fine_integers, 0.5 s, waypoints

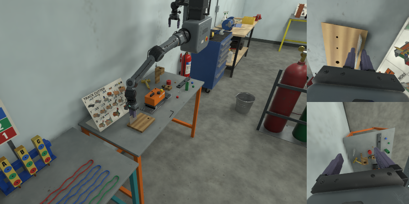R 340 -218 544, 0 0 -100, -100 0 0, 94. L 143 804 86, 0 0 -100, 100 -1 0, 20. Base. Camera -689 1750 1079, 46 -68 -57, -84 -55 -1
34041,-21845,54387,-22184,22222,-33,9400,14285,80427,8649,-22325,-22064,8,2000,0,0,0

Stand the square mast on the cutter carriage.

34040,-21848,54387,-22184,22222,-31,9400,14274,80405,8627,-22323,-22063,2,0,-8,-10,1
